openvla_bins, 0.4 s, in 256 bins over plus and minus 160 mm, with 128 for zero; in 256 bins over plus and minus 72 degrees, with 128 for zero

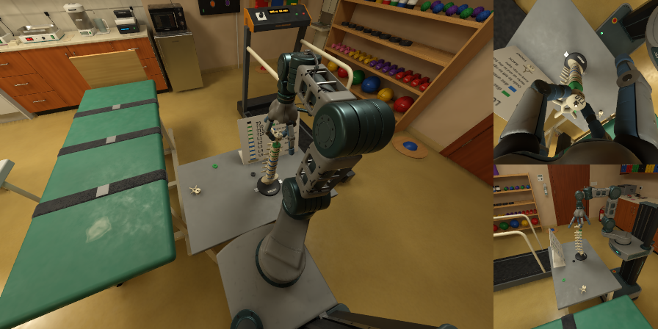R 131 -119 678, 0 62 78, -92 31 -24, 29, tips 0 -24 157, 98 0 156, 0 25 157, -109 0 150. Base. Head -22 52. Camera 855, 0 -62 -78

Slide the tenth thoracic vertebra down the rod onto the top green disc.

128 129 129 128 128 128 23 128 128 128 128 128 128 128 128 128 128 128 128 128 128 128 128 128
